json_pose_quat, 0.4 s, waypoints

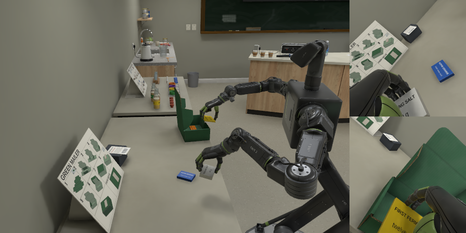R 507 -365 931, 19 7 -98, 92 34 20, 70, tips 15 4 124, 24 88 125, 6 89 125, -10 43 56, -22 42 51. L 446 248 944, 12 -1 -99, -98 14 -12, 49, tips 16 -13 124, 21 -77 125, 4 -77 125, -13 -77 122, -27 -73 109. Base. Camera 364 1275 1610, 20 -90 -38, -98 -22 -1
{"right": {"position": [0.507, -0.365, 0.931], "rotation": [0.056, 0.569, 0.816, 0.083], "gripper": 0.070, "thumb": [0.015, 0.004, 0.124], "index": [0.024, 0.088, 0.125], "middle": [0.006, 0.089, 0.125], "ring": [-0.010, 0.043, 0.056], "little": [-0.022, 0.042, 0.051]}, "left": {"position": [0.446, 0.248, 0.944], "rotation": [0.042, -0.655, 0.753, -0.045], "gripper": 0.049, "thumb": [0.016, -0.013, 0.124], "index": [0.021, -0.077, 0.125], "middle": [0.004, -0.077, 0.125], "ring": [-0.013, -0.077, 0.122], "little": [-0.027, -0.073, 0.109]}, "base": [0.000, 0.000, 0.000]}

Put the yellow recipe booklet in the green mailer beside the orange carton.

{"right": {"position": [0.559, -0.355, 0.918], "rotation": [0.046, 0.559, 0.826, 0.063], "gripper": 0.055, "thumb": [0.015, 0.017, 0.124], "index": [0.023, 0.080, 0.125], "middle": [0.006, 0.086, 0.125], "ring": [-0.010, 0.044, 0.055], "little": [-0.021, 0.041, 0.052]}, "left": {"gripper": 0.034, "thumb": [0.017, -0.043, 0.117], "index": [0.021, -0.061, 0.122], "middle": [0.005, -0.067, 0.122], "ring": [-0.012, -0.074, 0.121]}}
